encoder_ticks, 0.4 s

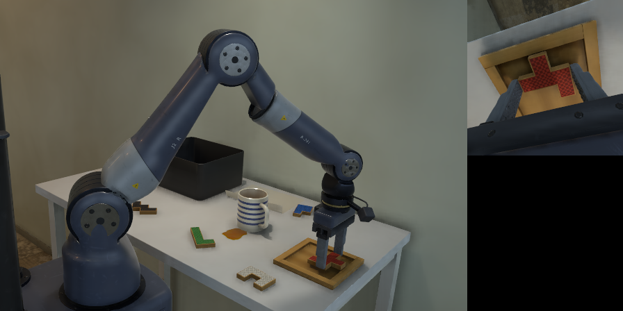R joints 33 44 80 0 56 57, 473 -273 30, 0 0 -100, -100 -1 0, 71. Torso joints 531. Base. Camera -377 -680 534, 74 61 -29, 65 -76 5
2427,2553,2955,2044,2685,2691,71,531,0,0,2048

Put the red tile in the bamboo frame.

2427,2557,2957,2044,2678,2691,68,531,0,0,2048
